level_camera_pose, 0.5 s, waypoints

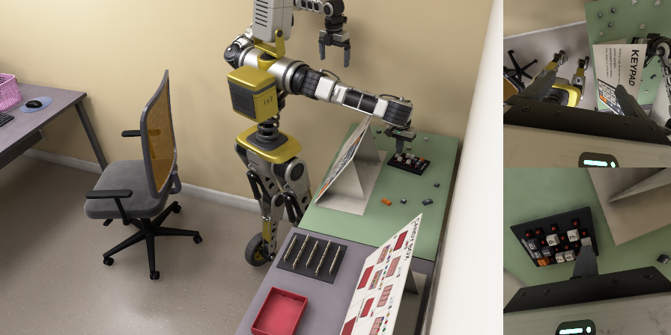R 484 1157 1513, 0 100 0, -77 0 63, 0. L 234 774 1642, 0 100 0, 67 0 -75, 110. Base. Camera 1197, -8 61 79, 99 12 0
R621789628500600500423500563000 L559693661500600500567500425110 B500500500

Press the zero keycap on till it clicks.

R627785634500600500418500558030 L559694660500600500567500425110
